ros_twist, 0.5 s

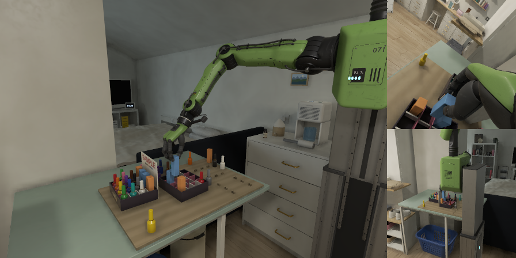R 428 -522 1005, 0 -1 -100, 100 0 0, 20, tips 15 28 125, 24 63 126, 6 64 126, -10 42 56. Base. Camera 880 170 1310, -61 -76 -22, -78 62 0

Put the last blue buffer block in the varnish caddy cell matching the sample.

twist: {linear: {x: 0.000, y: -0.001, z: -0.061}, angular: {x: 0.00, y: 0.00, z: 0.00}}
gripper: {position: 0.006}
thumb: {thumb_x: 0.000, thumb_y: 0.000, thumb_z: 0.000}
index: {index_x: 0.000, index_y: 0.000, index_z: 0.000}
middle: {middle_x: 0.000, middle_y: 0.000, middle_z: 0.000}
ring: {ring_x: 0.000, ring_y: 0.000, ring_z: 0.000}
cmd_vel: {linear: {x: 0.000, y: 0.000}, angular: {z: 0.000}}
